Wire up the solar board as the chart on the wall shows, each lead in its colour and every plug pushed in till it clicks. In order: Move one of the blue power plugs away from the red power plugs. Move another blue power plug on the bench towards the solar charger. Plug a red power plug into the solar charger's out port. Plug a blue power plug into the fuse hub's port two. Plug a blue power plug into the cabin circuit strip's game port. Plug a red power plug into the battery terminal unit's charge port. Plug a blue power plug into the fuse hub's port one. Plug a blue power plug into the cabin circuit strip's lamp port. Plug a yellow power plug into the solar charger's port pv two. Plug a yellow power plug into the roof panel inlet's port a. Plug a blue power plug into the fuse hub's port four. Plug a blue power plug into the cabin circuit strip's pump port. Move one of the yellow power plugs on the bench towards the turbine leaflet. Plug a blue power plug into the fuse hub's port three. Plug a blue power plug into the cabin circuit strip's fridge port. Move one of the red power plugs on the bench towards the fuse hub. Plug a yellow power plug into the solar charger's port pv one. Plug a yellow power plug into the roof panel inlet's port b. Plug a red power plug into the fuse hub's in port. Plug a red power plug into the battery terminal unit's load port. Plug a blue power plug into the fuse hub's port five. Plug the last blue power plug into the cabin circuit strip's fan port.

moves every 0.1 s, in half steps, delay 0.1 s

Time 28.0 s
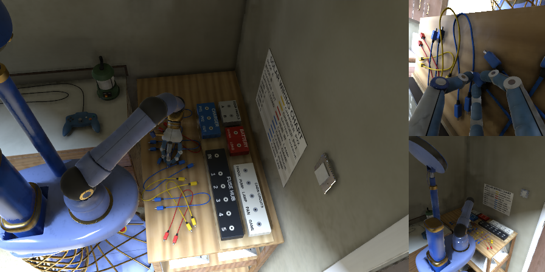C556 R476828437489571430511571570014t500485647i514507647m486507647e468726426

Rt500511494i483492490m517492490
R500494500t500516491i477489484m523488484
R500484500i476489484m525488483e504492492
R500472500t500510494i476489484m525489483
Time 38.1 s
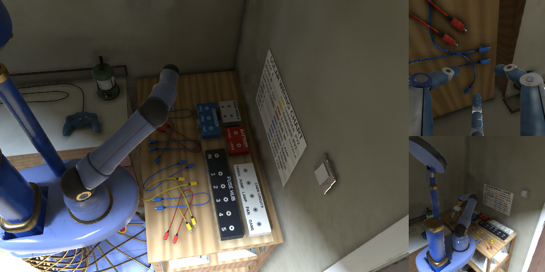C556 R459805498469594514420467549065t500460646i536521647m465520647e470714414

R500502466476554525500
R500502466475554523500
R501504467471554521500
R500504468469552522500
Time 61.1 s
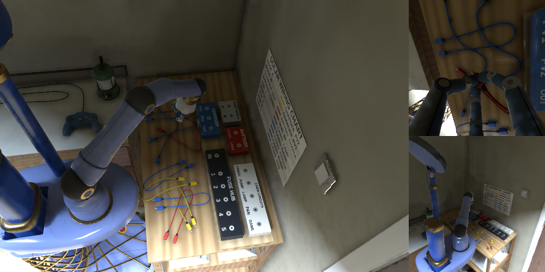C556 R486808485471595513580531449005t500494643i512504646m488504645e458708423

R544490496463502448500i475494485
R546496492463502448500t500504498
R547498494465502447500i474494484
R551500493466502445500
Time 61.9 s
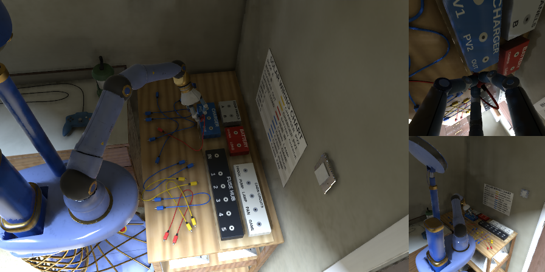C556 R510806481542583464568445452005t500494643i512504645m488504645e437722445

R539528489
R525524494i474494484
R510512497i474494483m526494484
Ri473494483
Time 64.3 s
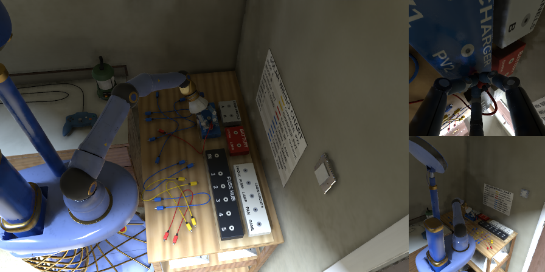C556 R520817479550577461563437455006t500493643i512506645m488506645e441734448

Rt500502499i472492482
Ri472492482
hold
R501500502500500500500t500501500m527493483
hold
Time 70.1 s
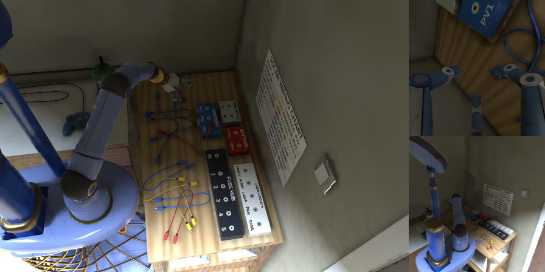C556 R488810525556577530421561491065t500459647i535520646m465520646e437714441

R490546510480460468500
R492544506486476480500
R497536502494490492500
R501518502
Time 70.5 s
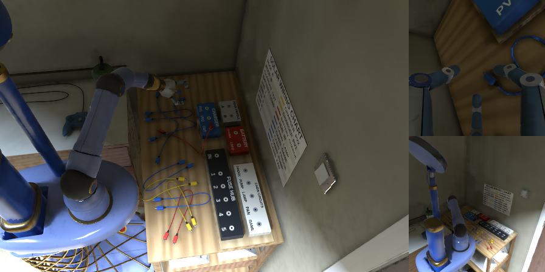C556 R486820527562571535439571464065t500459647i535520646m465520646e430722447

R500504500
hold
hold
R499504498t500504500i497498500m503498500
R498510497t500509500i492496500m508496500
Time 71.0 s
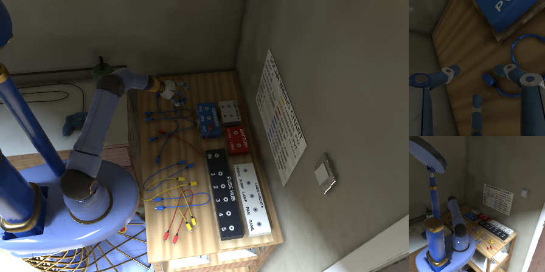C556 R486821527562570535439571465064t500460647i535520646m465520646e430723447

R498516497502500499500t500512500i490494500m510494500
R499520498t500512500i490494500m510494500
R499520498t500512500i490494500m510494500
R499518498t500502499i497499499m503499499
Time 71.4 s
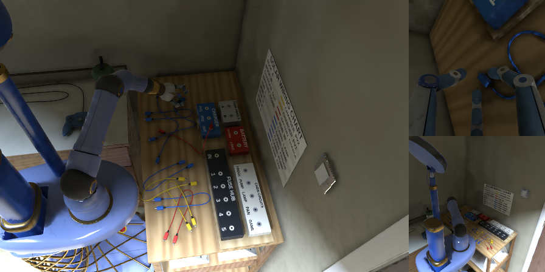C556 R486825527562570536440572465039t500473647i525514647m475514647e428724448

R499514498t500509497i489494496m511494496
R500512500t500502500i497498500m503498500
R500508500t500504499i495497498m505497498
Rt500510496i488493494m513493494
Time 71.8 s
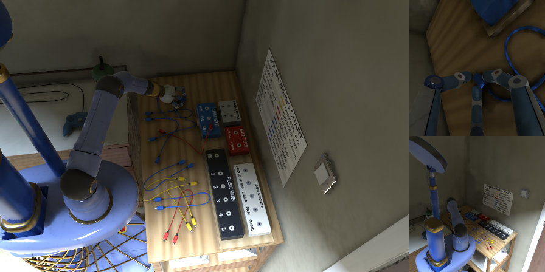C556 R486828527562570536440572465023t500480645i517510645m483510645e428727449

Rt500499501i501501501m499501501
Rt500502499i496498499m504498499
Rt500505497i490495495m510495495
Rt500496502i503502503m496503503
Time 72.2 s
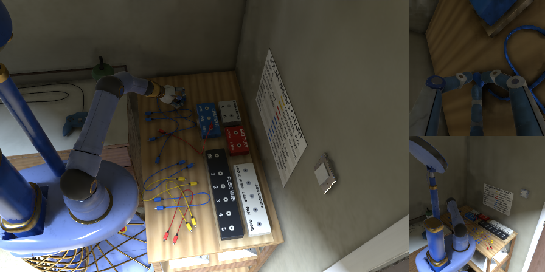C556 R486828527562570536440572465015t500484644i514507644m486507644e428727450

R500500500t500498503i506505503
R500504500t500502504i505505503m495505503
R500506500t500501500i496498499m504498499
Rt500508496i485492494m515492493
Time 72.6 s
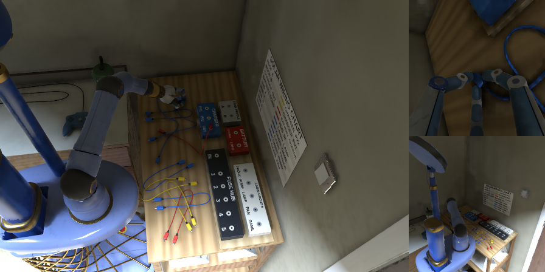C556 R486828527562570536440572465018t500486646i517509646m484509646e428727450

Rt500514491i476487487m524487487
Rt500516491i476488485m523487485
R500496497t500511494m523490485
R500488500t500509495m523491485
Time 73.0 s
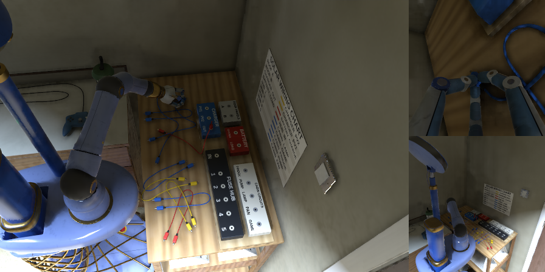C556 R486829527562570536440572465005t500493642i512504644m488503644e428727450

R500478500t500508496i477491485m524492485
R500468500
R500462500
R500458500
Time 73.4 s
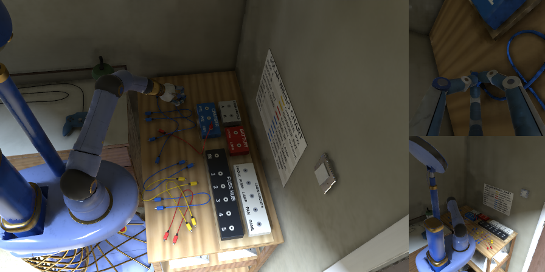C556 R486822527562570536440572465005t500493642i512504644m488503645e428723448

R499464498
Ri476492485m525492484
R502494499
hold
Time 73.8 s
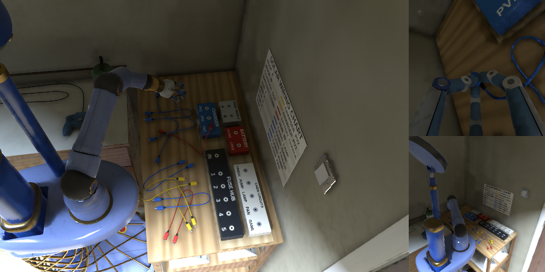C556 R486818527562570536440572465005t500493642i512504644m488503645e429720446

Rt500507496i475492484m525493484
R500500500
R499492498501500502500
R500470493503502505500i475493484
R503450480506506513500m526493484
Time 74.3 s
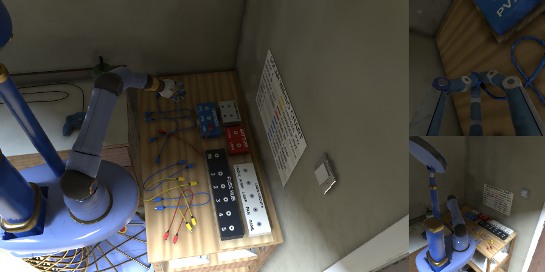C556 R486816526561570536439571466005t500493642i512504644m488504645e429717445

R506438459512512524500t500506497
R507436437517516534500
R508444418520522545500i474493483m526493483
R511454409520526552500
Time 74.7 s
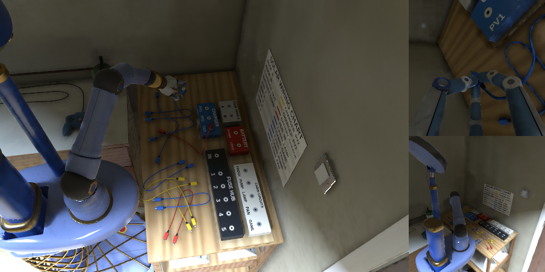C556 R487804516550577538423560480005t500493642i512504644m488504645e436700431

R511464409517528554500t500505497
R512472410515528556500m527493482
R515476414513528557500
R517478417510530556500t500504498
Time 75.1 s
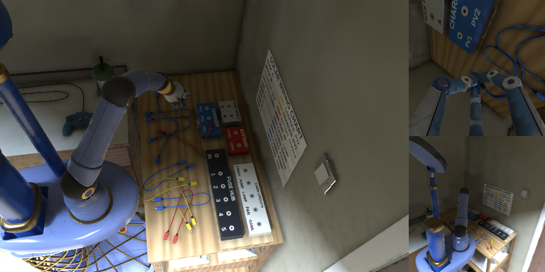C556 R488797496526588541404527505005t500493642i512504644m488504645e453691407

R520480417509530557500m527494482
R523482418507530559500i473493483
R527484417503530559500
R529486416500530559500i474493483
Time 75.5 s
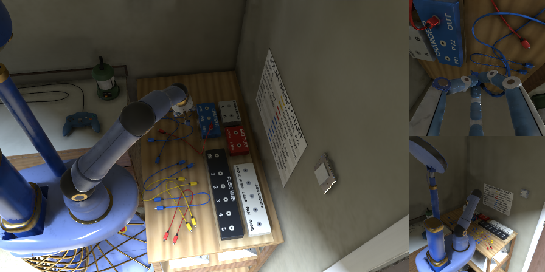C556 R492793479499590543405486528005t500493642i512504644m488504645e468695384

R531488412497530558500t500503498
R538488405496528557500t500503499
R544490400493528556500
R550490394493524552500i473494483
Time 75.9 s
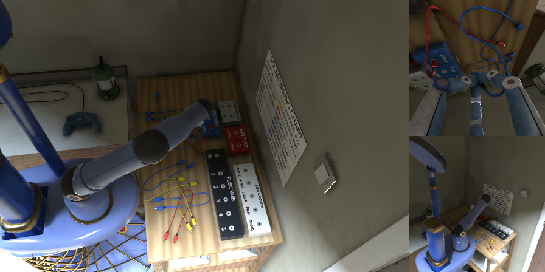C556 R497790462475587543424455546005t500493642i512504644m488504644e474700372

R555492390492516537500m528494482
R559492392495510523500t500502499
R563492394m527495483
R566492397498500504500
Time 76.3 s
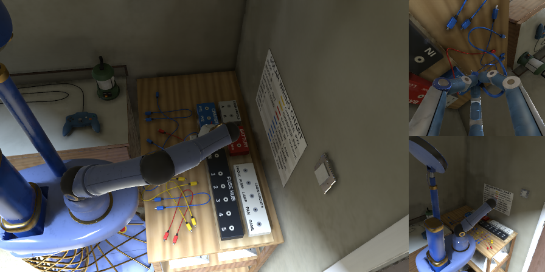C556 R510787436458579544447439559005t500493642i512504644m488504644e479708358

R570494399m527495482
R574502404m528495482
R574516404t500501499i473494482
R565536415m527495483
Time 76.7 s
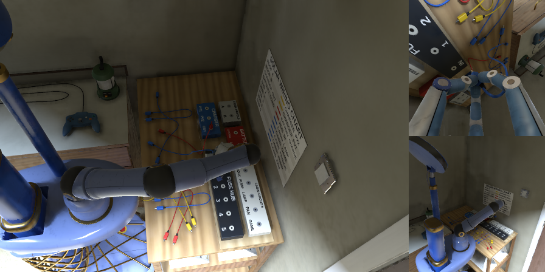C556 R523786418457579544447439559005t500493642i512504644m488504644e481713353

R547564438t500501500m527496483
R529582462i473495483
R515580480
R506568491
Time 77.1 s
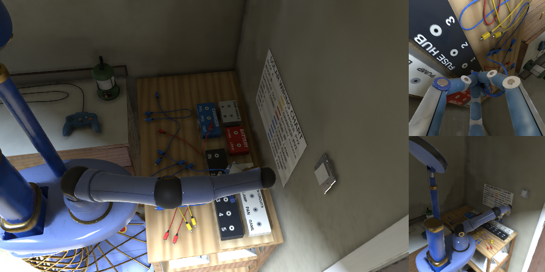C556 R534798404457579544447438558005t500493643i512504644m488504644e487726352

R502552496
R500534497
R499516498t500501500m528496482
R500504500t500499500
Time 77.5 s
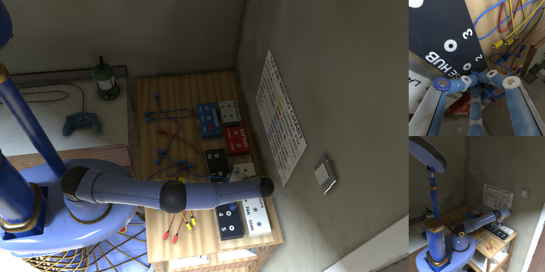C556 R535810402457579544447438558005t500493643i512504644m488504644e489733352

Ri472495482
hold
R500500500499500498500
R501502502494500495500
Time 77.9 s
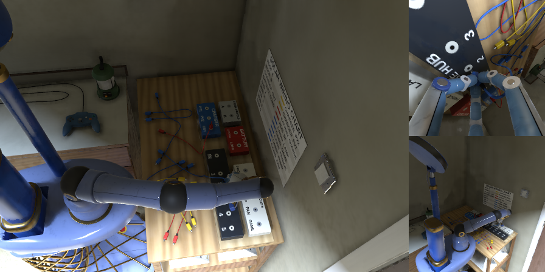C556 R535811402457579544447439559006t500492643i512504644m488504644e489733352

R501504502493500493500
R500506503494500495500
R500508500t500500501
R500508500
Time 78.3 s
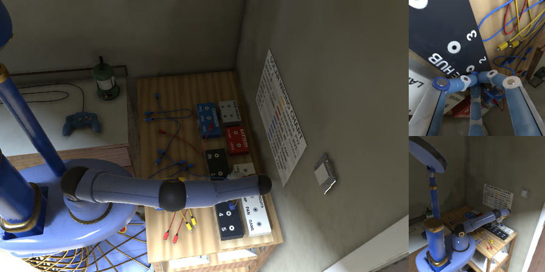C556 R535812403460583540445444561006t500492643i512504644m488504644e489731352

R500508500
R500510500
R500510500
R500512500
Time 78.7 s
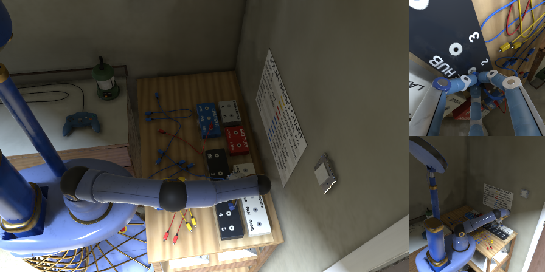C556 R535814403460583540445444561006t500492644i512504644m488504644e489732352

R500512500
R500514500i472495482
R500516500
R500516500
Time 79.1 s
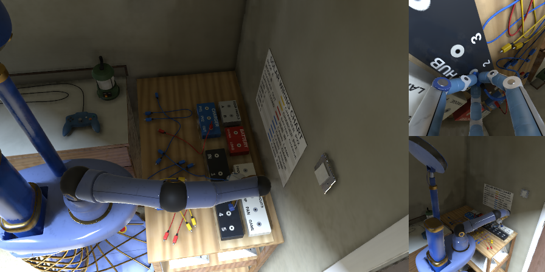C556 R536815403460583540445444561006t500492644i512505644m489504644e489733352

R500514500
Rm527495483
Rt500511493i478489486m521489486
R500500500
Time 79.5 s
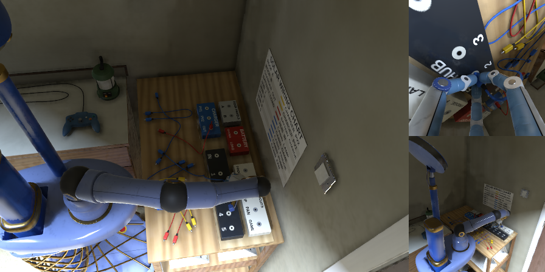C556 R536816403460582540445443561007t500492643i512506644m489506644e489734353

Rt500508494
R500504500500500500500t500505496i476490485m523490485
hold
Rt500505497
Ri476491485m523491485
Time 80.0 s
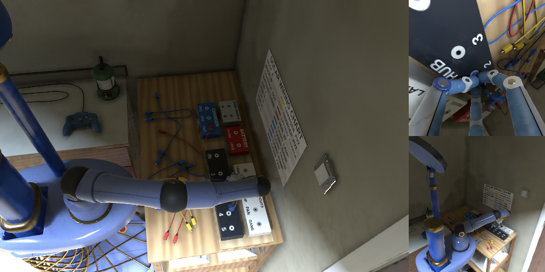C556 R535815403460582540445443561004t500495641i512504644m489504644e489733352

R500500500
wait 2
Rt500505497i475492485m524492485
R500500500
hold
Rt500505498
hold
Rt500503498i481493489m518493489
R500502500500502500500t500501499i493498497m507498497
R500500500t500500499i501500500m499500500
R500482500t500499500i501501500m499501500
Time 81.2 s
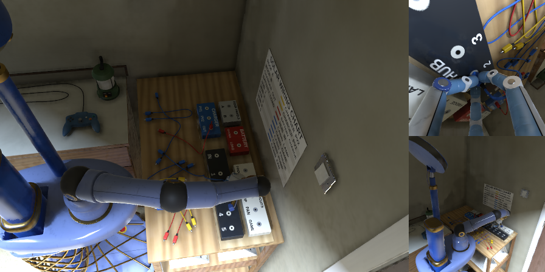C556 R535815403460582540445443561005t500494641i513504645m488504644e489733352

R498456501496500498500t500498500i501501500m499501500
R492430503485502489500t500497500i501502499m499501499
R489416505471510479500t500491502i505504501m495504501
R484416509461522476500t500483504i511508502m489508502
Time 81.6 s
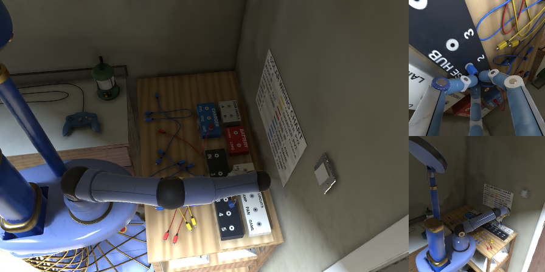C556 R535805403466588534443452567010t500491641i515506644m486505644e483717354

R479424512457534477500t500478504i515511502m485511502
R466442521461546479500t500477503i517512501m483512501
R452460532467552481500i511508500
R442478539478556493500t500491501
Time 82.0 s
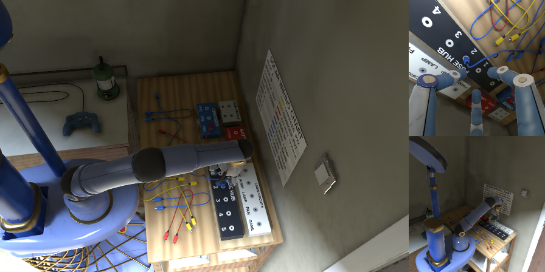C556 R531792405487598514457481588048t500469646i529516647m472516646e472698362

R440492543491560504500
R443502540496564512500
R446508538500564517500
R448512534502562520500
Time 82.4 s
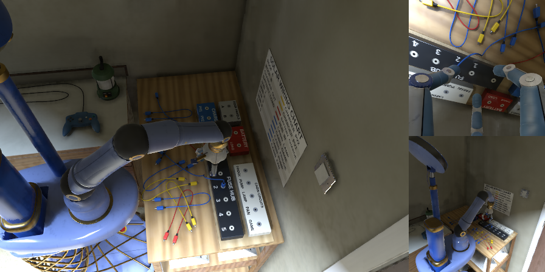C556 R516790414490599508507492599064t500460647i535520646m465520646e461688372

R450514533503562522500
R453516534502560523500
R454516532500560527500
R456516531498558528500
